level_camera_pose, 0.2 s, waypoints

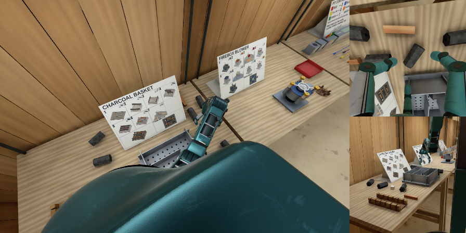R 183 733 425, 0 100 0, -11 0 -99, 93, tips 0 -35 152, 56 32 152, -56 32 152. Base. Camera 850, 0 86 52, 100 0 0
R546683356500600500489500401093t500500500i500500500m500500500 B500500500

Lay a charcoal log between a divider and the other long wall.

R546688356500600500489500401093i499500501m500500501
